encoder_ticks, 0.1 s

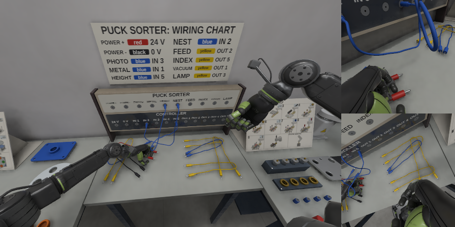R joints 121 90 -95 116 119 -90 106, 351 -298 330, -4 87 -49, 37 -44 -82, 14, tips 17 27 106, 17 67 108, 7 43 74, -10 40 66, -21 40 59. L joints 60 23 -82 70 97 -36 2, 515 -34 -3, -33 -42 -85, -78 62 0, 14, tips 18 -27 107, 17 -67 107, 6 -44 74, -10 -40 67, -22 -39 60. Torso joints 470. Base. Head -17 36. Camera 107 -28 605, 77 -24 -59, -29 -96 0
3426,3066,967,3369,3400,1024,3254,14,17,27,106,17,67,108,7,43,74,-10,40,66,-21,40,59,2731,2306,1111,2846,3153,1636,2070,14,18,-27,107,17,-67,107,6,-44,74,-10,-40,67,-22,-39,60,470,0,0,2048,1854,2457

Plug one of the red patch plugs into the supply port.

3426,3067,966,3368,3400,1024,3253,14,17,26,106,17,67,108,7,44,73,-10,40,65,-21,40,59,2731,2307,1111,2845,3153,1635,2070,6,18,-32,106,17,-62,107,6,-44,74,-10,-40,67,-21,-39,60,470,0,0,2048,1855,2457
